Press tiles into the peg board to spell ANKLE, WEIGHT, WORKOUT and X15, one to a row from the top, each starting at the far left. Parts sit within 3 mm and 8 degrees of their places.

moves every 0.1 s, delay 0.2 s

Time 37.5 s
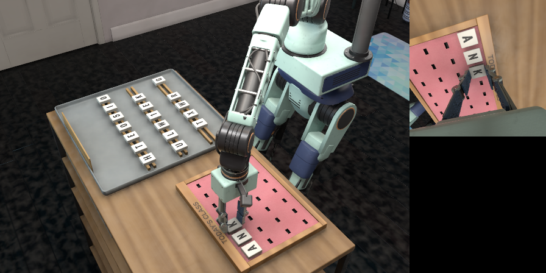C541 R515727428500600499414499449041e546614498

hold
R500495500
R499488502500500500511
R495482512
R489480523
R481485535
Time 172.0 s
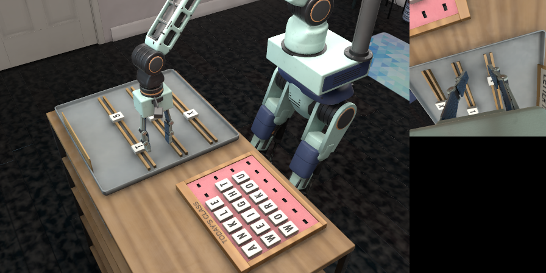C541 R461720499500600499414500449058e517594541

R477508510
R487508506
R494505502
hold
hold
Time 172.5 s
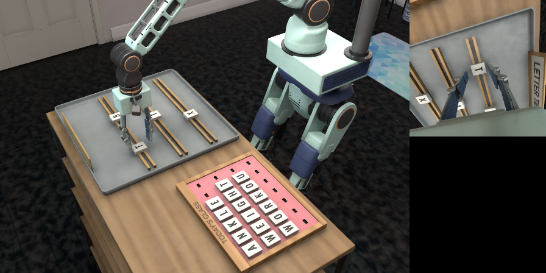C541 R448723505500600499414499449058e509603545

hold
hold
R501508498
R501514498
R500513498
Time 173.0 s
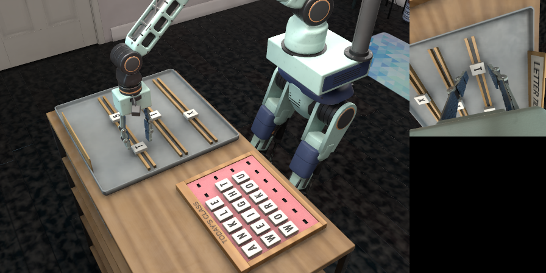C541 R447724505499600499414499449058e509604545

R499507500
hold
hold
R500500500500500500472
hold
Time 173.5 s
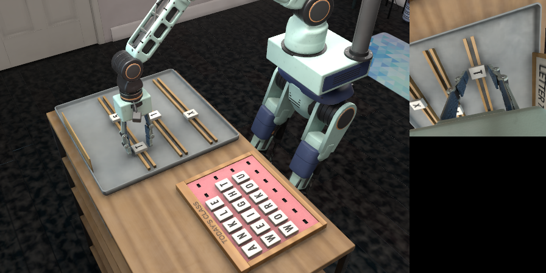C541 R447728504500600499414499449058e507607543

hold
hold
hold
hold
R500498500
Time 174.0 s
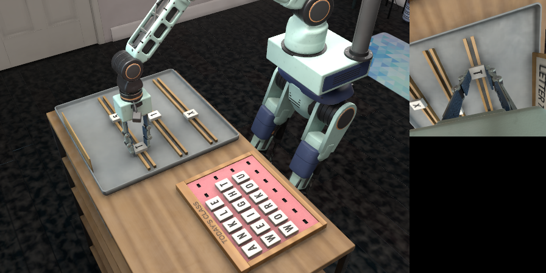C541 R447729504500600499414499449041e507607543

R500491500
R502483499
R512478496
R524478492
R537486488
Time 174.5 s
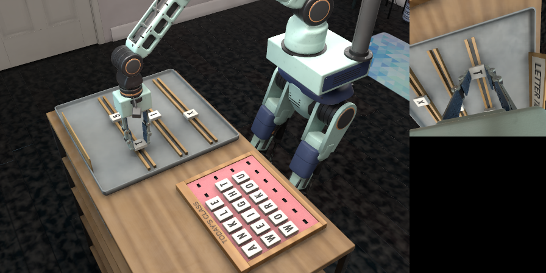C541 R448724504499600499414499449041e509604544

R546494484
R550499483
R550499483
R550500483
R550500483
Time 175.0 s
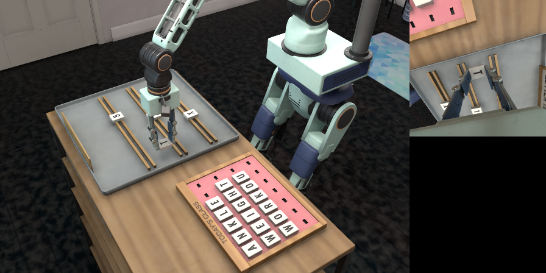C541 R471718496499600499414498449041e520591541

R551500483
R551499484
R552499484
R550501484
R546504484
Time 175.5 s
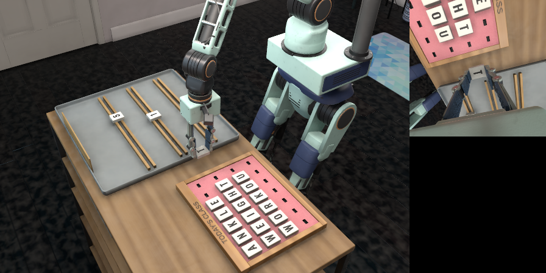C541 R498718487499600499414498449041e532583535

R538507486
R525508491
R513507495
R505505498
hold
